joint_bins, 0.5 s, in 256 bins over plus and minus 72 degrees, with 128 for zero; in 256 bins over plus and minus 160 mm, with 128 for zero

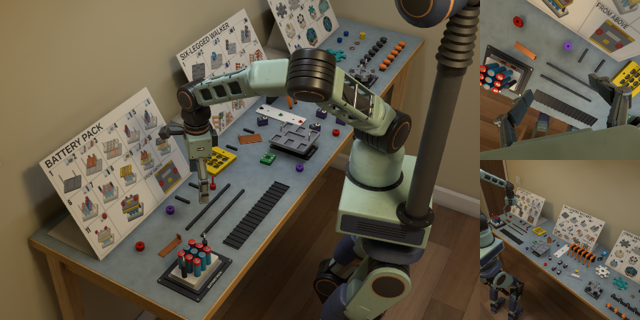R joints -61 46 -65 110 50 59 -56, 476 106 128, 0 0 -100, 49 -87 0, 125. Torso joints 405. Base. Camera 46 1272 1173, 21 -76 -61, -96 -27 1

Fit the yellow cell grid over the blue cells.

153 136 127 127 136 130 137 232 128 128 128 128
